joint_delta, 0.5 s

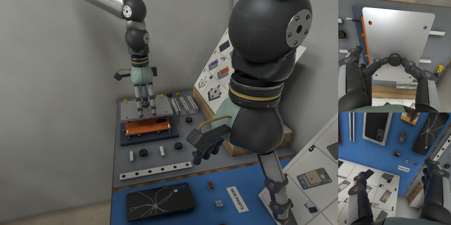R joints 119 47 -124 133 -68 7 82, 398 -220 194, 0 0 -100, 0 100 0, 126, tips 0 -75 145, 23 74 147, 0 74 147, -23 74 147. L joints 100 48 -119 110 -67 -1 37, 480 265 101, 0 0 -100, 40 92 0, 25, tips 0 23 144, 23 -77 145, 0 -20 146, -23 -78 145. Torso joints 761. Base. Camera 188 -349 464, 46 71 -53, 82 -57 -5

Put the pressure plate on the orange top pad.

R498500499500501498500500t500500500i500500500m500500500r500500500 L497492505513500499513486t500472486i500500500m500541475r500500500 T501 B500500500
